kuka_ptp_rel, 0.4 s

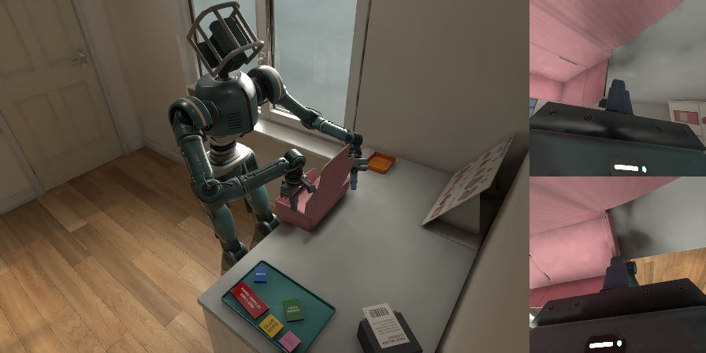R joints 62 28 -69 101 67 -101 63, 440 -98 93, 0 0 -100, 4 -100 0, 0. L joints 25 40 -27 91 73 -60 139, 534 205 42, 40 -59 -71, 83 56 0, 0. Torso joints 454. Base. Camera 989 -871 920, -54 61 -59, 77 64 -4

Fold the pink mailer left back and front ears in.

R: PTP_REL {A1 -0.01, A2 0.00, A3 0.00, A4 -0.19, A5 0.02, A6 0.08, A7 -0.16}
R: GRIP(0.4)
L: PTP_REL {A1 -10.17, A2 3.46, A3 2.17, A4 15.04, A5 -4.36, A6 4.24, A7 8.74}
